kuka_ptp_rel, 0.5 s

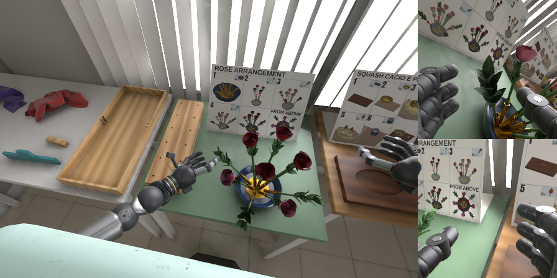R joints -19 39 34 116 -52 -6 141, 538 -410 255, 85 36 -38, 38 -93 -2, 66, tips 0 -43 145, 23 41 146, 0 41 146, -23 41 146. L joints -16 37 -31 116 3 -2 154, 479 84 131, 79 -58 -17, -35 -66 66, 66, tips 0 43 145, 23 -40 146, 0 -41 147, -23 -41 147. Torso joints 781. Base. Camera 124 12 740, 59 11 -80, 18 -98 0

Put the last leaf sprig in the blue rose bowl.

R: PTP_REL {A1 -0.08, A2 -0.03, A3 0.10, A4 0.05, A5 -0.02, A6 0.05, A7 0.00}
R: GRIP(66.5)
L: PTP_REL {A1 6.90, A2 12.47, A3 6.36, A4 6.73, A5 -5.51, A6 -14.25, A7 0.12}
L: GRIP(65.9)
